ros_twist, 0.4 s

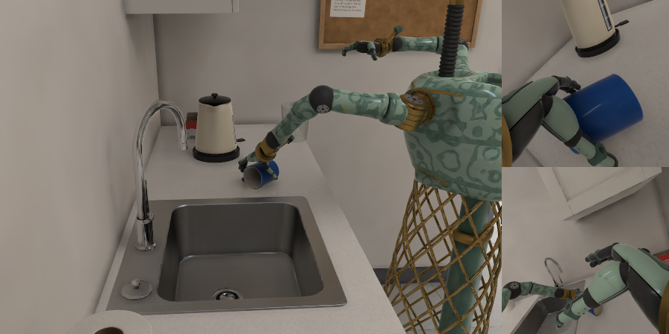R 373 -75 1306, -35 90 -26, 90 40 18, 81, tips 13 -10 103, 18 89 104, 3 90 105. L 508 279 952, 7 -34 -94, -99 -12 -3, 81, tips 13 22 97, 17 -101 97, 3 -101 99. Camera -435 1396 1566, 61 -70 -37, -75 -66 0

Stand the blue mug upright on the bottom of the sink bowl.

right_twist: {linear: {x: 0.000, y: 0.001, z: 0.000}, angular: {x: 0.00, y: 0.00, z: 0.00}}
right_gripper: {position: 0.081}
right_thumb: {thumb_x: 0.000, thumb_y: 0.000, thumb_z: 0.000}
right_index: {index_x: 0.000, index_y: 0.000, index_z: 0.000}
right_middle: {middle_x: 0.000, middle_y: 0.000, middle_z: 0.000}
left_twist: {linear: {x: -0.001, y: 0.014, z: 0.000}, angular: {x: -0.71, y: -0.07, z: 0.07}}
left_gripper: {position: 0.081}
left_thumb: {thumb_x: 0.000, thumb_y: 0.000, thumb_z: 0.000}
left_index: {index_x: 0.000, index_y: 0.000, index_z: 0.000}
left_middle: {middle_x: 0.000, middle_y: 0.000, middle_z: 0.000}
